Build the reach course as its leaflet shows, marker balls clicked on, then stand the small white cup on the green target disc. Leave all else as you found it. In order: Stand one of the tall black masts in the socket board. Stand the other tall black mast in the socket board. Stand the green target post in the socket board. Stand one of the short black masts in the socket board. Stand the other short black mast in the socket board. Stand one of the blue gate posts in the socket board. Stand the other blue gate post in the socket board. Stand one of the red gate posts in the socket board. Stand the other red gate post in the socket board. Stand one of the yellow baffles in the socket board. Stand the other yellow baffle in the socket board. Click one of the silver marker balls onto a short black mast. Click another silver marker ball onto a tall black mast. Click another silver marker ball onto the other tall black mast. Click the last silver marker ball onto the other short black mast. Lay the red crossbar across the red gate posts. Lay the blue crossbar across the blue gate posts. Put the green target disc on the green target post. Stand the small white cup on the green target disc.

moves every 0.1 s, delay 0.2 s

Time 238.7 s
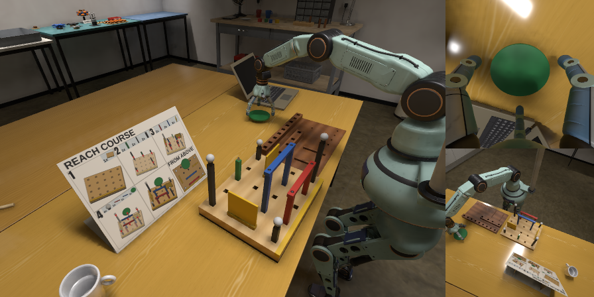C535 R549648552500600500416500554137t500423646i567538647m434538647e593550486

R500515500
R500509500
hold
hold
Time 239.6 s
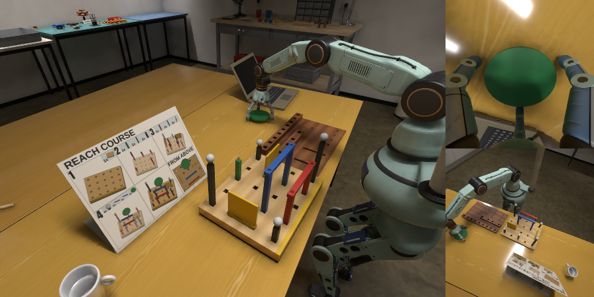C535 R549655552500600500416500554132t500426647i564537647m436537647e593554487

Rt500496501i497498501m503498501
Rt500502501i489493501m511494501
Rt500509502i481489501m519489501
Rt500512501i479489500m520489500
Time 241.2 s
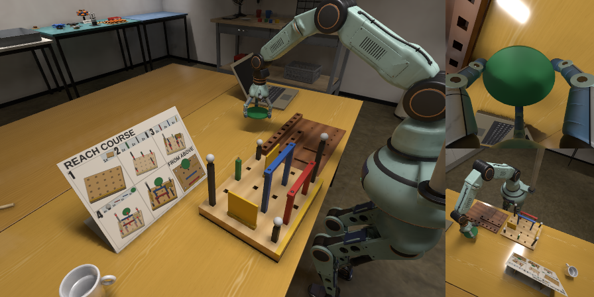C535 R539634517500600500416500555113t500433647i556531647m445530647e588518466

R485487449499501500500
R485488449
R485488449
R486488450
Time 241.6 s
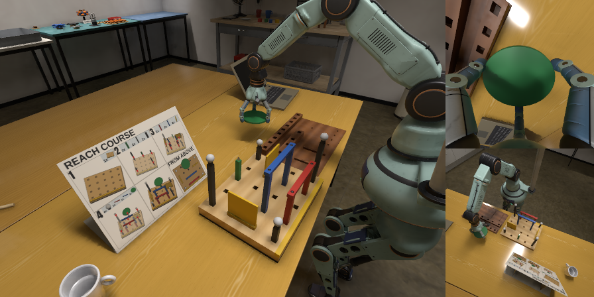C535 R534629497500600500417500556113t500433647i556531647m445530647e587510457

R486488450499501500500
R486488450
R486488449499501500500
R486489449
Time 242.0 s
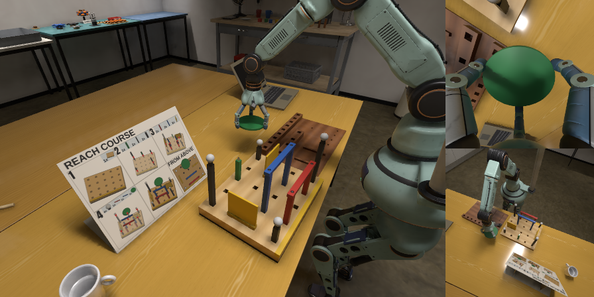C535 R527623472500600500418500557113t500433647i556531647m445530647e586502442

R485489449
R485489449499501500500
R486490450
R486490450
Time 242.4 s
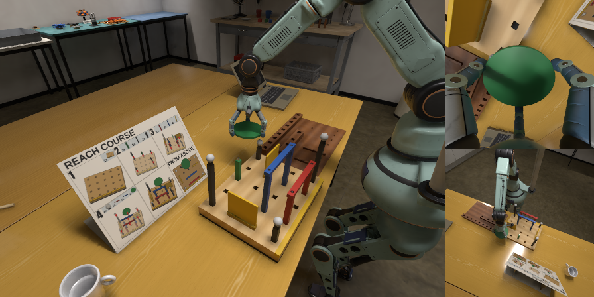C535 R522619452500600500418500558113t500433647i556531647m445530647e586500434

R486491450499501500500
R486493450
R489499460
R493508476
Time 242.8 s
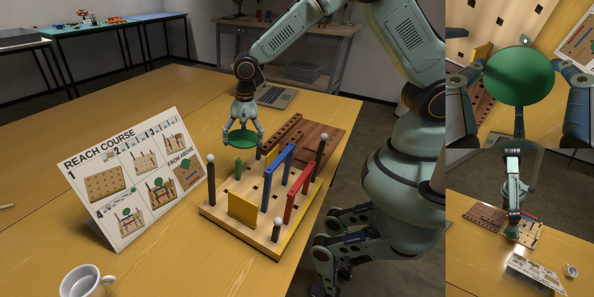C535 R515614427501600500419501559113t500433647i556531647m445530647e584499422

R496510489
hold
Rm520492500
R501500500
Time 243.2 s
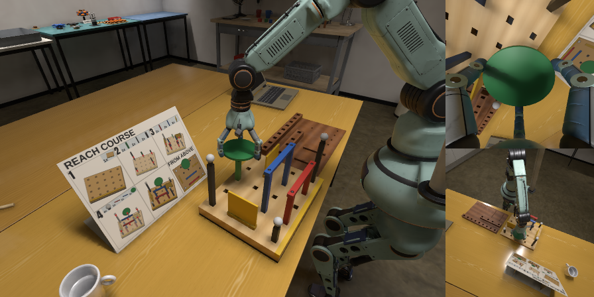C535 R513616417501600500419501559113t500433647i556531647m445530647e581501420

hold
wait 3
R500501501
R500503502500501500500
R500504502
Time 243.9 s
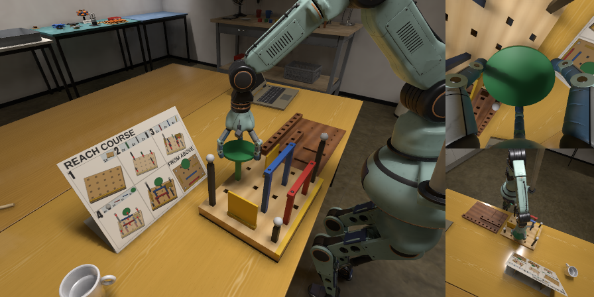C535 R513617417501600499419501559113t500433647i556531647m445531647e581501420

R500505501
R499505500
R499505500
R500504500
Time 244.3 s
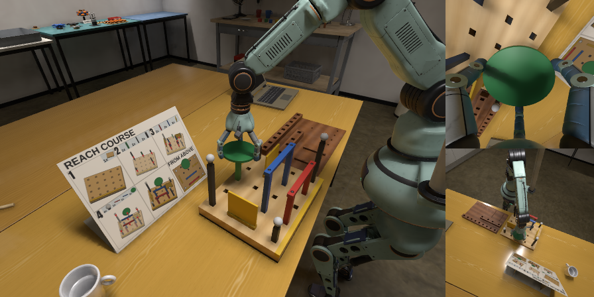C535 R513618417501600499420501560113t500433647i556531647m445531647e580501420

R501504500
R500505500
R500505500
R500505500
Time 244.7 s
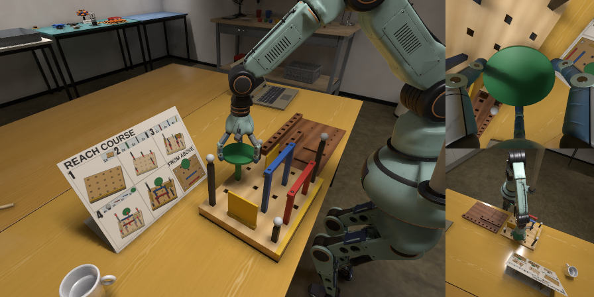C535 R513621417501600499420501560113t500433647i556531647m445531647e580502420

R500505500
R500504500
R500500500
hold
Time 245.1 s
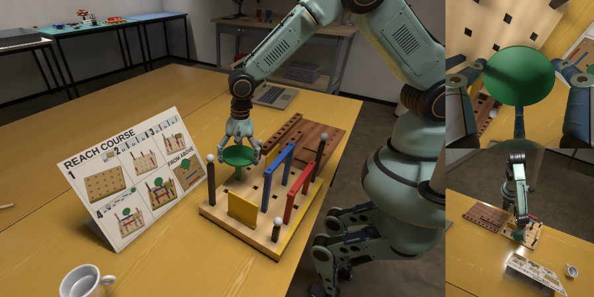C535 R513623417501600499420501560114t500433647i556531647m445531647e578503420

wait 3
R500500500
Rt500508501i485493501m515494500
Rt500503501i495498501m505498501
Rt500499500i501501500m499501500
Rt500497500i503502500m497502500
Rt500495500i504502500m496502500
Rt500493499i507505500m492505500
Rt500496500i505504500m494504500
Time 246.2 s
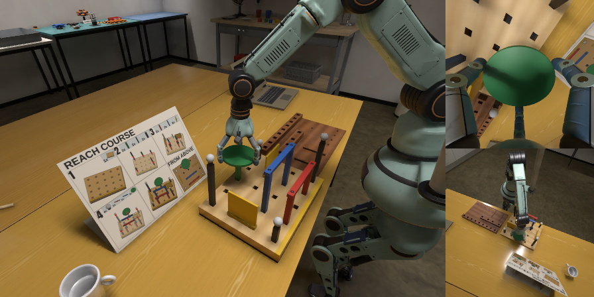C535 R513623417501600499420501560118t500431647i558532647m443532647e579503420

Rt500499499
hold
hold
R500499500
R500492500m500501499
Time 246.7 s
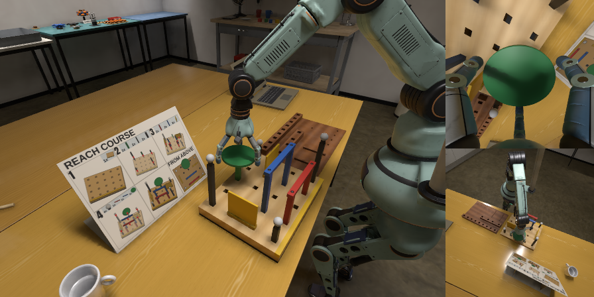C535 R513623417501600499420501560132t500426646i565537647m436536647e579503420

R500484499
R501474499
R501465500
R501459500
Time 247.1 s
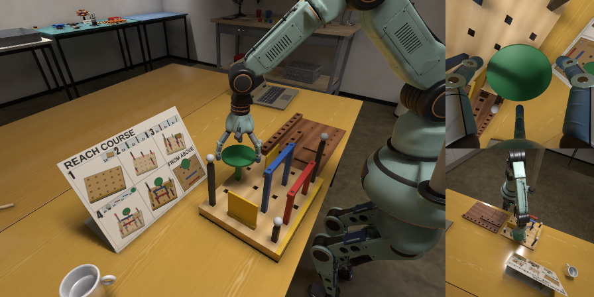C535 R513618417501600499420501560132t500426646i565537647m436537646e580502420

R500458500
R500460500
R500462500
R500470500
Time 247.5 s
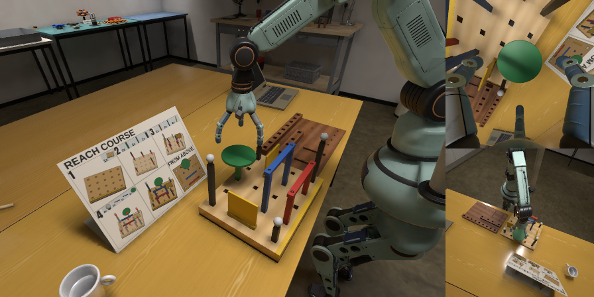C535 R513600417500600499420501560132t500426646i565537647m436537646e588495420

R500480500
R500490500
hold
hold
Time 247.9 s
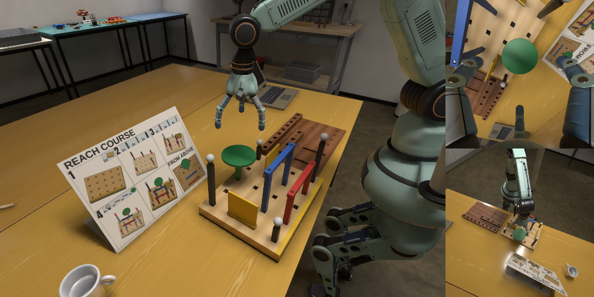C535 R513588417500600499420501560132t500426646i565537647m436537646e593491419

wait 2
B500503500
B499506500
B499509500
B499511500
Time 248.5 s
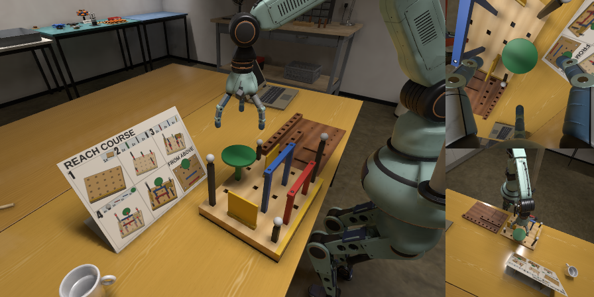C535 R513588417500600499420501560132t500426646i565537647m436537646e592491419

B499514499
B498517499
B498519500
B498522500
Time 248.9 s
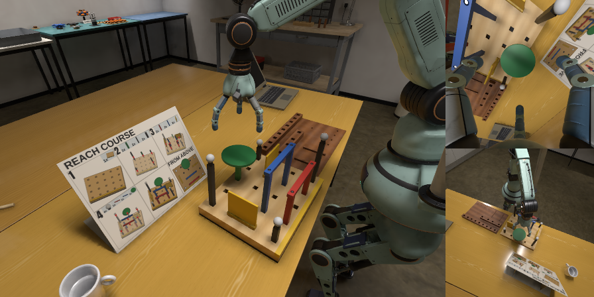C535 R510588413500600499420501560132t500426646i565537647m436537646e590491415

B498524499
B497526499
B497528499
B497531499
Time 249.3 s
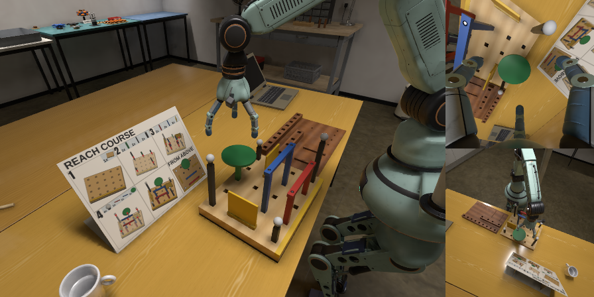C535 R506588405500600499420501560132t500426646i565537647m436537646e585491407

B497532499
B496534499
B496535499
B496536499
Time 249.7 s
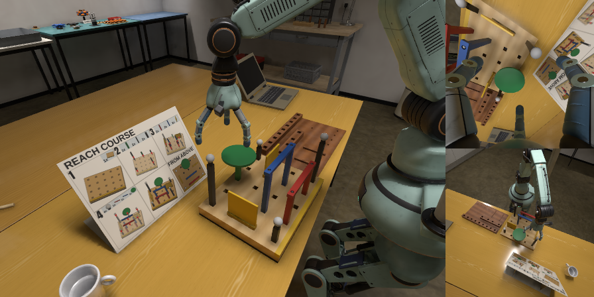C535 R499588393501600499420501560132t500426646i565537647m436537646e579491395

B496537499
B496538499
B496538499
B496539499
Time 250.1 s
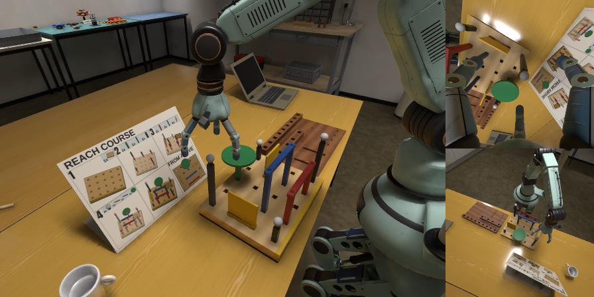C535 R490588378501600499420501561132t500426646i565537647m436537646e569491377

B497539499
B496539499
B496539499
B496538499
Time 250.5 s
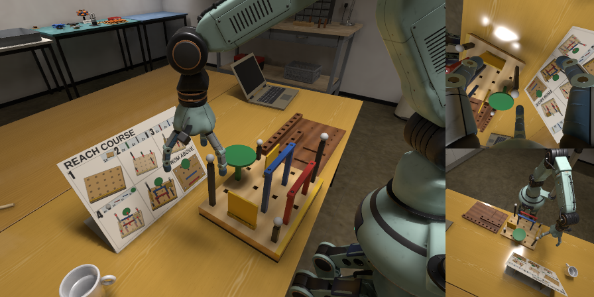C535 R482588363501600499421501561132t500426646i565537647m436537646e561491362

B496537499
R500500500 B496536499
B497535499
B497535499
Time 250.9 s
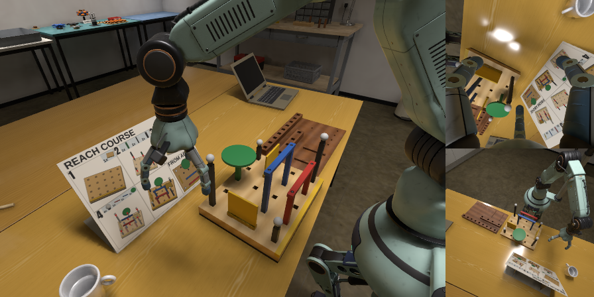C535 R473588349501600499421501561132t500426646i565537647m436537646e553491348

B497533499
B497531500
B497528500
B497527499
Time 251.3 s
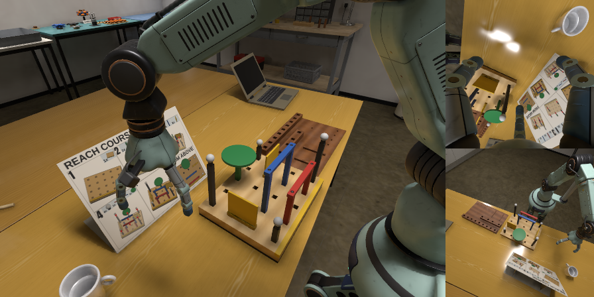C535 R466588336501600499421501561132t500426646i565537647m436537646e545491335

B497525499
B498522499
B498520500
B498517500
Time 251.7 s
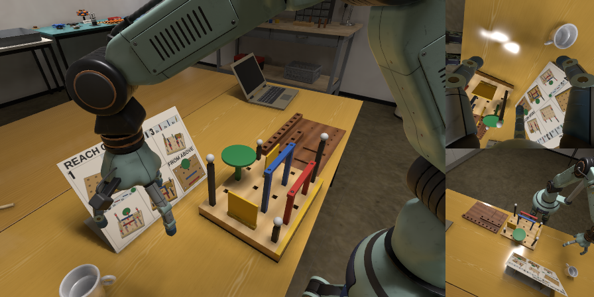C535 R460588326501600499421501561132t500426646i565537647m436537646e540491326

B498515500
B499512499
B499509499
B499506500
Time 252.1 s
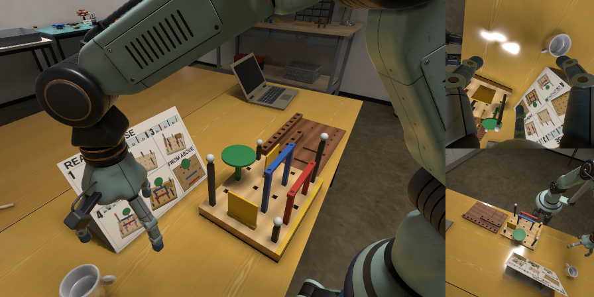C535 R457588320501600499421501561132t500426646i565537647m436537646e536491320

hold
hold
hold
hold
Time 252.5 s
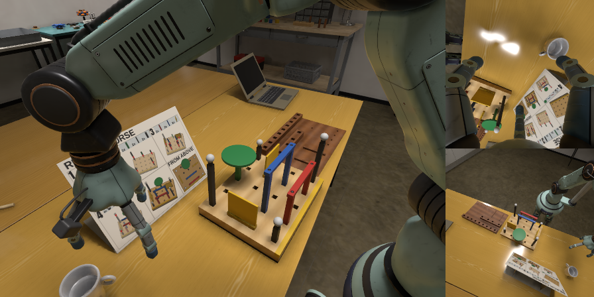C535 R456588318501600499421501561132t500426646i565537647m436537646e535491318

hold
R492498500500501500500t500505500i496499499m505497500
R482499500500502500500t500512500i490495499m510494500
R470509500500504500500m505497500
